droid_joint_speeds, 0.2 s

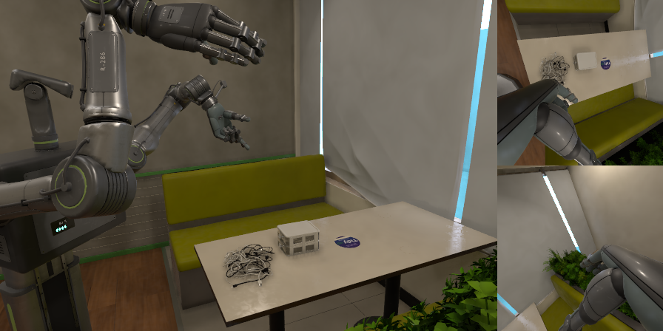R joints 96 15 93 32 -110 85, 676 28 852, 32 79 -52, 94 -31 11, 114, tips 18 -13 147, 25 124 148, 5 125 149, -15 125 145, -33 123 122. L joints 31 119 133 -80 75 24, 488 461 616, 91 -15 -37, 27 -47 84, 83, tips 18 13 147, 19 -124 147, 7 -52 88, -12 -47 79, -26 -47 71. Torso joints 769. Camera 983 -573 783, -42 88 -24, 91 42 -5

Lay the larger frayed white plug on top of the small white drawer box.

[0.00, 0.00, 0.00, 0.00, 0.00, 0.00, 0.00, 0.000, 0.000, 0.000, 0.000, 0.000, 0.000, 0.000, 0.000, 0.000, 0.000, 0.000, 0.000, 0.000, 0.000, 0.000, -0.30, -0.51, -0.09, -0.06, -0.11, 0.68, 0.27, 0.000, 0.000, 0.000, 0.000, 0.000, 0.000, 0.000, 0.000, 0.000, 0.000, 0.000, 0.000, 0.000, 0.000, 0.000, 0.000]
